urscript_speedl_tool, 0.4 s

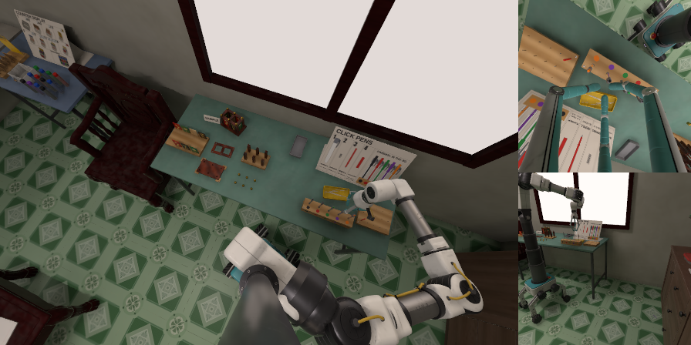R 439 1095 237, -2 100 0, -93 -2 37, 20, tips 0 -16 200, 14 8 200, -14 8 200. Base. Head 39 69. Camera 2039, 0 93 36, 100 0 0

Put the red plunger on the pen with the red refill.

speedl(in_tool([-0.020, -0.216, 0.047, 0.03, -0.01, 0.00]), a=5)
rq_move(226)
set_thumb([0.000, 0.000, 0.000])
set_index([0.000, 0.000, 0.000])
set_middle([0.000, 0.000, 0.000])
set_base([0.000, 0.000, 0.000])
set_head([0.00, 0.00])
